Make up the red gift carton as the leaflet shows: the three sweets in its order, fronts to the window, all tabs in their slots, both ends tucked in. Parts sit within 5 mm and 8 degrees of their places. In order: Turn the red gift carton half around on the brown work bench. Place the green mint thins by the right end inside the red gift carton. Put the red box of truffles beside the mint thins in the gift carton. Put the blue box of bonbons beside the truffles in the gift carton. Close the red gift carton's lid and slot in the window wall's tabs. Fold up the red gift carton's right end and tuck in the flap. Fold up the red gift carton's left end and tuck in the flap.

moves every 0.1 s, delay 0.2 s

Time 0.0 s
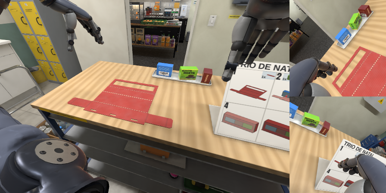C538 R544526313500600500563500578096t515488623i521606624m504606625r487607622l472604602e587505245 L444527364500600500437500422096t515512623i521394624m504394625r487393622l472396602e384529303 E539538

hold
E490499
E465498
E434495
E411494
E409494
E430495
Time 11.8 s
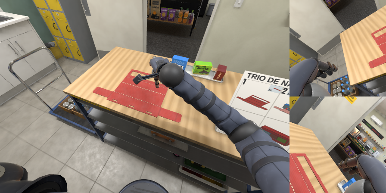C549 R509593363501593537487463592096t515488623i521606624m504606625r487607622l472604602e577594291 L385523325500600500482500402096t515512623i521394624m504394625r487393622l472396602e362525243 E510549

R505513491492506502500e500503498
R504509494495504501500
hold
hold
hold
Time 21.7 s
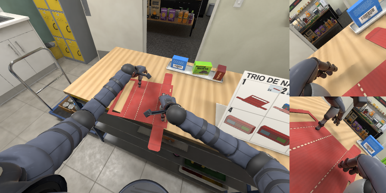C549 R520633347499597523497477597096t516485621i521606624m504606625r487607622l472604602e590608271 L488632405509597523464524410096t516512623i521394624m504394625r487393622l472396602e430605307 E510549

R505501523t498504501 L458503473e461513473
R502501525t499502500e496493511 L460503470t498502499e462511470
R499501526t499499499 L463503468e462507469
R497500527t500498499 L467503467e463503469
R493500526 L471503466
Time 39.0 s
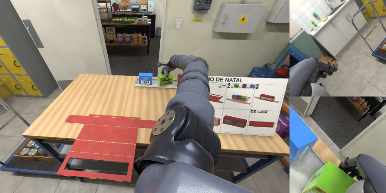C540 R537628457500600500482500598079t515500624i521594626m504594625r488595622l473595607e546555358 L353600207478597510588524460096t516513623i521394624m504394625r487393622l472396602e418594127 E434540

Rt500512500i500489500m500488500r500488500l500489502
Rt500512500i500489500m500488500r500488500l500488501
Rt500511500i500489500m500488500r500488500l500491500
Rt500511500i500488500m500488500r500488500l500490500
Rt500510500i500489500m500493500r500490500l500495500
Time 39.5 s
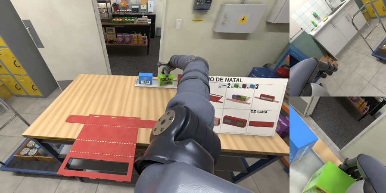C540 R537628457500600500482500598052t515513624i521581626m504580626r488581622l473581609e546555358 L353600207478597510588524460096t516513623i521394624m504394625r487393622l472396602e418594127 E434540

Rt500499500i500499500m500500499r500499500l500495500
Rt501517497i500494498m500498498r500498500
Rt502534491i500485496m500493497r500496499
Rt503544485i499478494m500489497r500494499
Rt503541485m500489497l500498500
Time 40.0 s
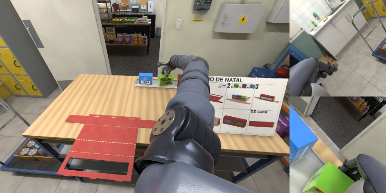C540 R537628457500600500482500598044t516517624i521576625m504576625r487575622l473574609e546555358 L353600207478597510588524460096t516513623i521394624m504394625r487393622l472396602e418594127 E434540

Rt502542485i499475494m501486497
Rr501494499
Rl501497500
Ri500474493
hold
Rt501540486i500476494
R498500499t500539486i500477494m500488497
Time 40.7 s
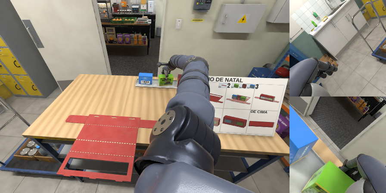C540 R537628457500600500482500598042t517518624i521576625m504575625r488574622l473573610e546555358 L353600207478597510588524460096t516513623i521394624m504394625r487393622l472396602e418594127 E434540

Rt500538487
Ri500478494
R499500500t499537487
Rt499537488i499478495
R499499500
R500486500
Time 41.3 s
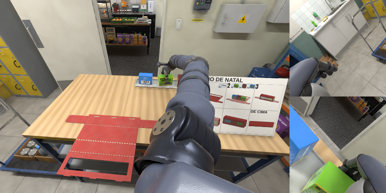C540 R536628457500600500482500598043t516517624i521575625m504575625r488574622l473573610e546555358 L353600207478597510588524460096t516513623i521394624m504394625r487393622l472396602e418594127 E434540

R501466500
R500447498500498500500
R496438495500493500500
R482449485500486500500
R465472471500479500500t499536489i500479495m501489498l500499500
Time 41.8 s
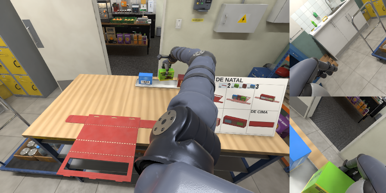C540 R536608456500600500478500597043t516517624i520575626m504575625r488574622l473573610e551546355 L353600207478597510588524460096t516513623i521394624m504394625r487393622l472396602e418594127 E434540

R454490462500473500500
R452498458499469501500
R451501457499466501500t498535489i500480495m500490497
R451501457499464501500i500481495
R452501459499463500500
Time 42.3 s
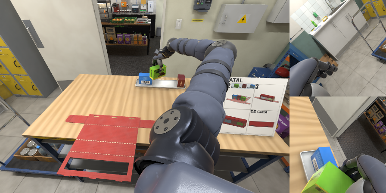C540 R513601437501600500433500574043t516517624i521575626m504575626r488574622l473573610e560538349 L353600207478597510588524460096t516513623i521394624m504394625r487393622l472396602e418594127 E434540

R453501461499462500500
R454501462499462501500
R455500462499462501500
R456500462499462501500t500537489
R456500463499462501500
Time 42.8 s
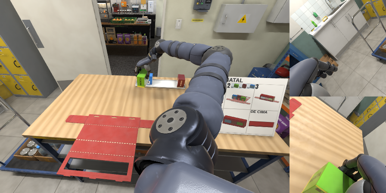C540 R488601416501600500401501514043t515517624i521575625m504575625r488574622l473574610e557544352 L353600207478597510588524460096t516513623i521394624m504394625r487393622l472396602e418594127 E434540

R455501463500462500500
R455501463500463500500
R455501462499463500500
R454500461499463500500
R452500459500463500500
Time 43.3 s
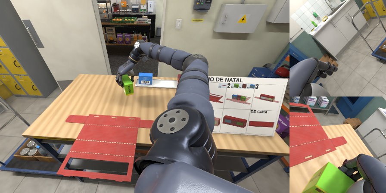C540 R464601396500600500416501446043t515517624i521575625m504574625r488574622l473574610e541555360 L353600207478597510588524460096t516513623i521394624m504394625r487393622l472396602e418594127 E434540

R451500458500464500500
R450500458499466500500
R450500458499469500500e439510500
R454508460500473500500
R460520465500476500500
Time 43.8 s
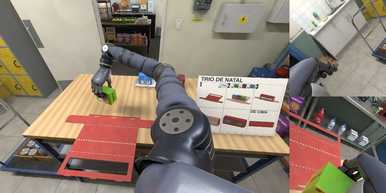C540 R438602374500600500467500406043t515517624i521575625m504574625r488574622l473574610e510565363 L353600207478597510588524460096t516513623i521394624m504394625r487393622l472396602e419594127 E434540

R474539476500484500500
R489554489
R499544498
R502519501500500501500
hold
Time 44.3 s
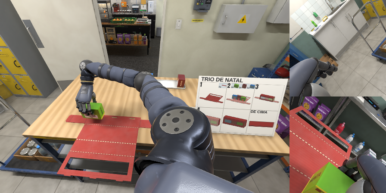C540 R426622363501600500490500400043t515517624i521575625m504574625r488574622l473574610e496574360 L353600207478597510588524460096t516513623i521394624m504394625r487393622l472396602e419594127 E434540

hold
hold
hold
R502510500500497500500
R503519499500495500500
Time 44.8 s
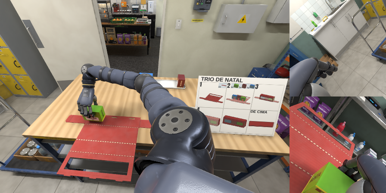C540 R426622364500600500490500400043t515517624i521575625m504574625r488574622l473574610e496574360 L353600207478597510588524460096t516513623i521394624m504394625r487393622l472396602e419594127 E434540

R502515498
hold
hold
hold
Rt500529493i499486497m501493498r500496499
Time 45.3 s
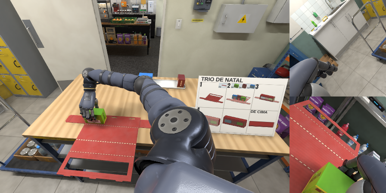C540 R426628363500600500495500400043t515517624i521575625m504574625r488574622l473574610e496576359 L353600207478597510588524460096t516513623i521394624m504394625r487393622l472396602e418594127 E434540

Rt500510499i500495500m500497500r500499500l500499500
Rt500499500i500501500m500501500r500501500l500501500
Rt500498500i500502500m500502500r500502500l500503500
Rt500498500i500503500m500503500r500504500l500504500
Rt500497500i500504500m500504500r500505500l500505500
Rt500490499i500511500m500511500r500511500l500512500
Rt500485500i500517500m500517500r500516500l500517498
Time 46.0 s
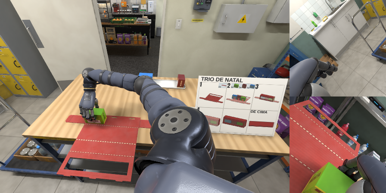C540 R426628363500600500495500400050t515513625i521578626m504577626r487577622l473577610e496576359 L353600207478597510588524460096t516513623i521394624m504394625r487393622l472396602e418594127 E434540

Rt500489500i500512500m500513500l500513497
Rt500495500l500507498
R500498500
R500486500e500491503
R500472500
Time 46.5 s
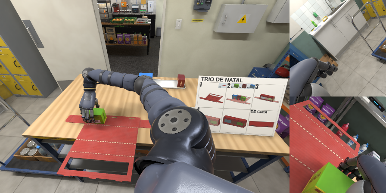C540 R426628363500600500495500400079t515499625i521593626m504594626r487594622l473594607e496576359 L353600207478597510588524460096t516513623i521394624m504394625r487393622l472396602e418594127 E434540

R501458501
R503451503500501499500
R507458509502509494500
R511473515503519488500
R516487521504527484500
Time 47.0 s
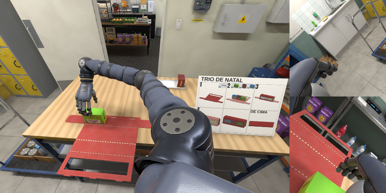C540 R427609364501600501493501400079t515500624i521593626m504594626r487594622l472595607e496568361 L353600207478597510588524460096t516513623i521394624m504394625r487393622l472396602e418594127 E434540

R519495525506531483500
R521499526506532482500
R522500526506533483500
R522500525506534483500e514491503
R523500525506534484500
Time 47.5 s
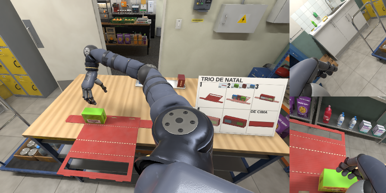C540 R438603376532595500446519418079t515500624i521593626m504594626r487594622l472595607e502564363 L353600207478597510588524460096t516513623i521394624m504394625r487393622l472396602e418594127 E434540

R523500525506534484500
R524500524506534485500
R524501524506534486500
R525502524506534486500
R526502524506535487500
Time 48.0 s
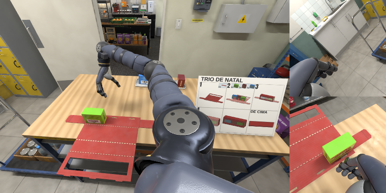C540 R452603389554582481417546468079t515500624i521593626m504594626r487594622l472595607e509561364 L353600207478597510588524460096t516513623i521394624m504394625r487393622l472396602e419594127 E434540

R526502524507535487500
R527503525508535488500
R528503525508535489500
R529504525508535489500
R530504525508535489500e513494500
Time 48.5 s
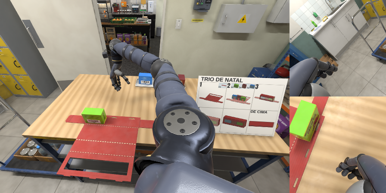C540 R466604402550573454430566528079t515500624i521593626m504594626r487594622l472595607e517559364 L353600207478597510588524460096t516513623i521394624m504394625r487393622l472396602e419594127 E434540

R531504525509535490500
R532504526510535491500
R534505527511535491500
R536505527511535492500
R538506527512535492500
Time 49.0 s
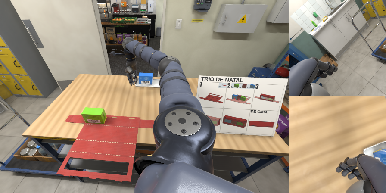C540 R482606415528575439478566572079t515500624i521593626m504594626r487594622l472595607e524557364 L353600207478597510588524460096t516513623i521394624m504394625r487393622l472396602e418594127 E434540

R539506526513535493500
R541505526514534493500
R542504526514534493500
R544504525515534494500
R546503524516534494500
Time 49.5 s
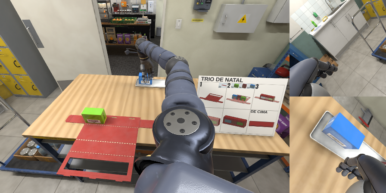C540 R502609430501586449538547580079t515500624i521593626m504594626r487594622l472595607e530557363 L353600207478597510588524460096t516513623i521394624m504394625r487393622l472396602e418594127 E434540

R549500523517533495500
R551499522518533495500
R553498519519533495500
R553497517520532495500
R554495516522531495500
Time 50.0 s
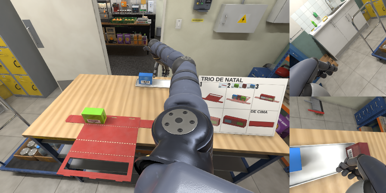C540 R528611443487598483585520549079t515500624i521593626m504594626r487594622l472595607e537556361 L353600207478597510588524460096t516513623i521394624m504394625r487393622l472396602e418594127 E434540

R555494514522531495500
R555493511523530496500
R552496508523528496500
R541506504517520497500
R526515502510512498500
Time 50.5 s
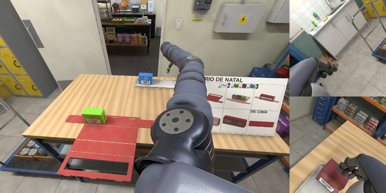C540 R558608452499596528600502498079t515500624i521593626m504594626r487594622l472595607e544555359 L353600207478597510588524460096t516513623i521394624m504394625r487393622l472396602e418594127 E434540

R512512502
R503505501501502499500
hold
R500499499500500500500
R500503499
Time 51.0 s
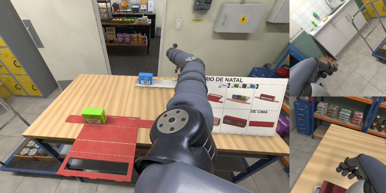C540 R569612454507591540598500482079t515500624i521593626m504594626r487594622l472595607e543556359 L353600207478597510588524460096t516513623i521394624m504394625r487393622l472396602e418594126 E434540

R500519500
R499536501
R499537501
R500528501
R501514499
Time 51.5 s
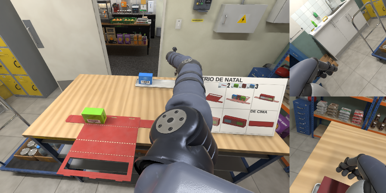C540 R568622454507591540598500483079t515500624i521593626m504594626r487594622l472595607e538561361 L353600207478597510588524460096t516513623i521394624m504394625r487393622l472396602e418594127 E434540

hold
hold
R500499500t500504500i500497500m500496500r500497500l500490502
Rt500512500i500490500m500488500r500489500l500481502
Rt500512500i500489500l500483502
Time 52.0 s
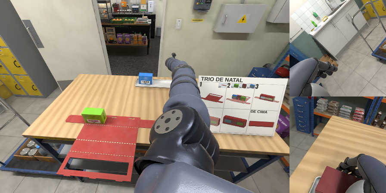C540 R569628454507591540598500482079t515500624i521593626m504594626r487594622l472595607e536564361 L353600207478597510588524460096t516513623i521394624m504394625r487393622l472396602e418594127 E434540

R500501500t500511500i500490500m500488500r500489500l500487500
Rt500510500i500489500m500488500r500488500l500494500
Rt500510500i500489500m500488500r500488500
Rt500497500i500494500m500494500r500494499l500499500
Rt500507499i500496499m500498499r500496500l500499500
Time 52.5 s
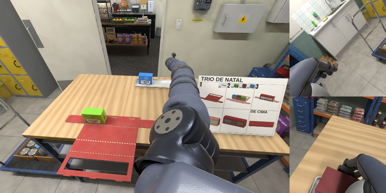C540 R569628454507591540598500482047t515514625i521577626m504576626r487577622l472574609e536565361 L353600207478597510588524460096t516513623i521394624m504394625r487393622l472396602e418594127 E434540

Rt501526494i499489497m500495497r500497499l500499500
Rt503542487i499483495m500492496r500495499l500498500
Rt503544485i499479494m500489496r501493498l500497500
R500499500t503543485i500475494m501486496
Ri500475493m501485496
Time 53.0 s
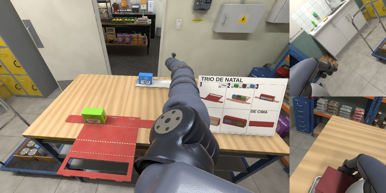C540 R569628454507591540598500482043t516517624i520576625m504575625r487573622l472572609e536565361 L353600207478597510588524460096t516513623i521394624m504394625r487393622l472396602e418594127 E434540

Rt502542485l501498500
hold
R500496499t501541486i499477494m500487497r500494499l500498500
R500480499
R501461499500499500500t500539488i500479495m501488497
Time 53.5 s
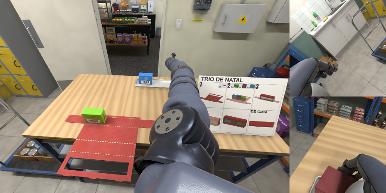C540 R569628454507591540598500482043t517516624i521575625m504573625r488572621l473570609e536564361 L353600207478597510588524460096t516513623i521394624m504394625r487393622l472396602e418594127 E434540

R499446498500497500500t500538488
R495442495500496500500t499536489i500480495m501489496
R484458487501493500500t499535490i500481496m500489497
R473479478501491500500t499534490m500490497
R465491471500489500500t498534490i500482496
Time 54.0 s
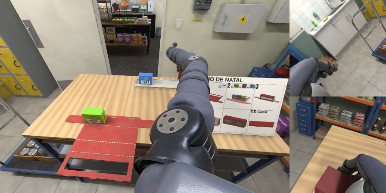C540 R567604453506591540599500487043t517516624i521575625m504573625r487572622l472570609e551550356 L353600207478597510588524460096t516513623i521394624m504394625r487393622l472396602e418594127 E434540

R457497466499486501500t498533491
R451501462499483501500
R449502460499481501500e520489483
R449502459499479500500t498533491i499483496r501495499e517492485
R449502460499478500500l501499500
